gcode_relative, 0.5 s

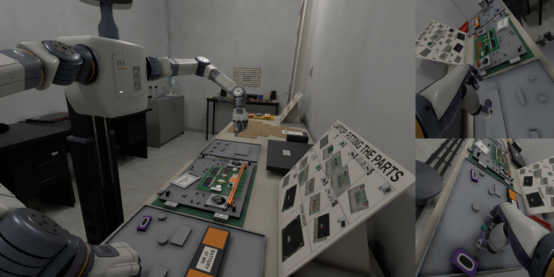R 451 -469 -9, -1 -2 -100, 28 96 -2, 12, tips 18 28 106, 18 66 108, 6 43 74, -10 40 66, -22 39 59. L 495 323 91, 0 0 -100, -27 96 0, 34, tips 15 -13 109, 15 -80 110, 6 -44 75, -10 -40 66, -21 -39 60. Base. Camera 693 -665 380, -32 90 -30, 94 34 3

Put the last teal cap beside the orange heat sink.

T1 G91 G1 X-0.1 Y-0.7 Z-3.6 A0.0 B0.0 C0.0 S12.3
T2 G91 G1 X0.0 Y0.0 Z0.0 A0.0 B0.0 C0.0 S33.4
